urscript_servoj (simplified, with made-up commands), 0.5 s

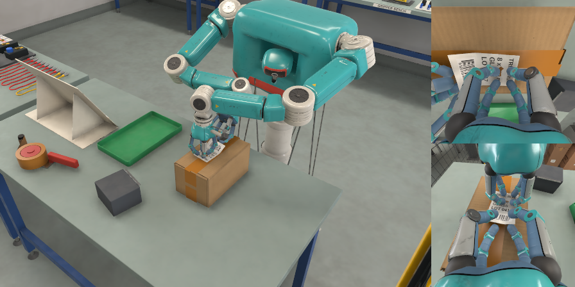R joints 56 22 -83 119 -5 -94 -135, 417 0 165, 84 20 -50, -18 -77 -61, 27, tips 0 -20 123, 20 0 123, 0 20 123, -20 0 122. L joints 76 14 -68 66 74 -88 -65, 493 5 147, 1 -1 -100, 64 77 0, 21, tips 0 18 123, 17 0 123, 0 -16 123, -18 0 123. Torso joints 539. Base. Camera 1216 721 969, -59 -53 -61, -68 73 1
right: servoj([0.9735, 0.3756, -1.4566, 2.0794, -0.0897, -1.6450, -2.3581])
right: rq_move(201)
right: set_thumb([0.000, -0.020, 0.123])
right: set_index([0.020, 0.000, 0.123])
right: set_middle([0.000, 0.020, 0.123])
right: set_ring([-0.020, 0.000, 0.122])
left: servoj([1.3265, 0.2421, -1.1879, 1.1546, 1.2984, -1.5383, -1.1336])
left: rq_move(213)
left: set_thumb([0.000, 0.018, 0.123])
left: set_index([0.017, 0.000, 0.123])
left: set_middle([0.000, -0.016, 0.123])
left: set_ring([-0.018, 0.000, 0.123])
set_torso([0.539])
set_base([0.000, 0.000, 0.0000])

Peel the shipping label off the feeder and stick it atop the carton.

right: servoj([0.9688, 0.3734, -1.4639, 2.0930, -0.0959, -1.6610, -2.3553])
right: rq_move(200)
right: set_thumb([0.000, -0.021, 0.123])
right: set_ring([-0.020, 0.000, 0.123])
left: servoj([1.3147, 0.2398, -1.1949, 1.1490, 1.2947, -1.5283, -1.1371])
left: rq_move(201)
left: set_thumb([0.000, 0.019, 0.124])
left: set_index([0.022, 0.000, 0.125])
left: set_middle([0.000, -0.021, 0.125])
set_base([0.000, 0.000, 0.0005])
